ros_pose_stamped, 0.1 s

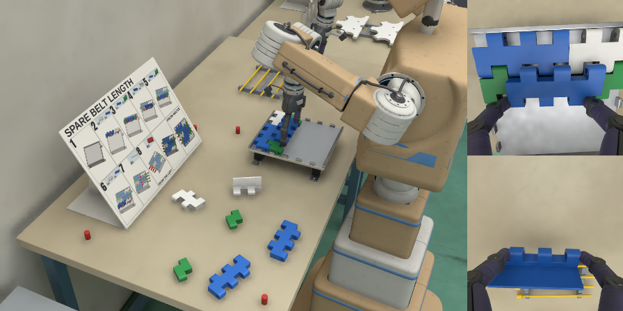R 405 -361 974, 13 0 -99, 0 100 0, 92, tips 0 -55 146, 0 54 147. L 330 23 936, 1 -2 -100, 6 -100 2, 90, tips 0 56 146, 0 -50 146. Base. Camera -116 1219 1830, 37 -70 -61, -88 -47 0
right_pose: {position: {x: 0.4047, y: -0.3607, z: 0.9740}, orientation: {x: 0.001, y: 0.998, z: -0.002, w: 0.063}}
right_gripper: {position: 0.0921}
right_thumb: {thumb_x: 0.0000, thumb_y: -0.0550, thumb_z: 0.1463}
right_index: {index_x: 0.0000, index_y: 0.0537, index_z: 0.1469}
left_pose: {position: {x: 0.3302, y: 0.0234, z: 0.9358}, orientation: {x: 0.999, y: 0.031, z: 0.002, w: 0.008}}
left_gripper: {position: 0.0898}
left_thumb: {thumb_x: 0.0000, thumb_y: 0.0559, thumb_z: 0.1459}
left_index: {index_x: 0.0000, index_y: -0.0504, index_z: 0.1465}
base: {forward: 0.0000, left: 0.0000, turn_left: 0.000}

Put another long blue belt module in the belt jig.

right_pose: {position: {x: 0.4047, y: -0.3608, z: 0.9742}, orientation: {x: 0.001, y: 0.998, z: -0.002, w: 0.063}}
right_gripper: {position: 0.0768}
right_thumb: {thumb_x: 0.0000, thumb_y: -0.0282, thumb_z: 0.1452}
right_index: {index_x: 0.0000, index_y: 0.0159, index_z: 0.1425}
left_pose: {position: {x: 0.3303, y: 0.0241, z: 0.9387}, orientation: {x: 0.999, y: 0.031, z: -0.011, w: 0.001}}
left_gripper: {position: 0.0749}
left_thumb: {thumb_x: 0.0000, thumb_y: 0.0404, thumb_z: 0.1470}
left_index: {index_x: 0.0000, index_y: -0.0287, index_z: 0.1455}
base: {forward: 0.0001, left: -0.0002, turn_left: 0.000}
